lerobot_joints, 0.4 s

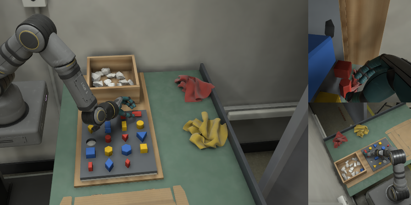R joints 16 38 -5 121 -75 -62 -29, 512 3 66, 75 8 -65, 7 98 20, 29, tips 13 19 105, 18 60 105, 3 60 105. Torso joints 505. Base. Camera 421 -851 897, 15 72 -67, 99 -16 5
{"j1.pos": 15.7, "j2.pos": 37.8, "j3.pos": -5.4, "j4.pos": 120.7, "j5.pos": -75.0, "j6.pos": -62.0, "j7.pos": -28.9, "grip.pos": 35, "thumb_x.pos": 12.7, "thumb_y.pos": 18.9, "thumb_z.pos": 104.6, "index_x.pos": 17.6, "index_y.pos": 60.0, "index_z.pos": 105.0, "middle_x.pos": 3.4, "middle_y.pos": 60.1, "middle_z.pos": 104.8, "t1.pos": 504.9, "forward.pos": 0.0, "left.pos": 0.0, "turn_left.pos": 0.0}

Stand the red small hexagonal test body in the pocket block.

{"j1.pos": 15.8, "j2.pos": 39.3, "j3.pos": -5.4, "j4.pos": 119.4, "j5.pos": -75.7, "j6.pos": -62.5, "j7.pos": -29.0, "grip.pos": 36, "thumb_x.pos": 12.8, "thumb_y.pos": 18.6, "thumb_z.pos": 104.7, "index_x.pos": 17.5, "index_y.pos": 60.0, "index_z.pos": 105.0, "middle_x.pos": 3.3, "middle_y.pos": 60.1, "middle_z.pos": 104.8, "t1.pos": 504.9, "forward.pos": 0.0, "left.pos": 0.0, "turn_left.pos": 0.0}
